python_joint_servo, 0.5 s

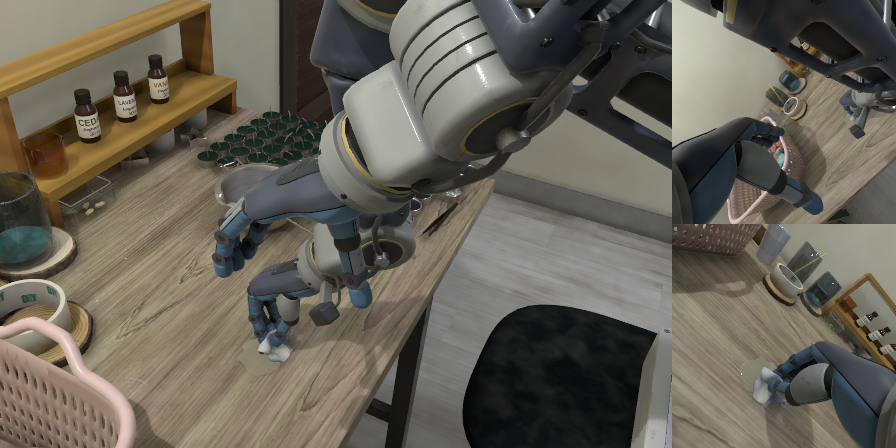R joints -9 62 -21 118 149 43 -142, 683 -167 21, 0 10 -99, 100 0 0, 0, tips 13 35 104, 18 46 106, 3 45 105, -10 40 102. L joints -56 12 -29 138 82 -11 -56, 569 -24 275, 0 0 -100, -100 0 0, 81, tips 13 10 103, 18 -89 104, 3 -89 105, -11 -90 102. Torso joints 581. Camera 394 295 584, 34 -74 -59, -89 -45 5
right.servo_j([-0.161, 1.083, -0.375, 2.063, 2.604, 0.746, -2.476])
right.gripper.move(0.000)
right.move_thumb(0.013, 0.035, 0.104)
right.move_index(0.018, 0.046, 0.106)
right.move_middle(0.003, 0.045, 0.105)
right.move_ring(-0.010, 0.040, 0.102)
left.servo_j([-0.981, 0.208, -0.513, 2.412, 1.434, -0.197, -0.982])
left.gripper.move(0.081)
left.move_thumb(0.013, 0.010, 0.103)
left.move_index(0.018, -0.089, 0.104)
left.move_middle(0.003, -0.089, 0.105)
left.move_ring(-0.011, -0.090, 0.102)
torso.move(0.581)

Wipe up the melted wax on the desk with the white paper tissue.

right.servo_j([-0.157, 1.091, -0.348, 2.056, 2.640, 0.737, -2.508])
right.move_thumb(0.014, 0.046, 0.099)
right.move_index(0.017, 0.036, 0.102)
right.move_middle(0.003, 0.042, 0.104)
left.servo_j([-0.986, 0.204, -0.518, 2.410, 1.463, -0.197, -1.012])
torso.move(0.579)
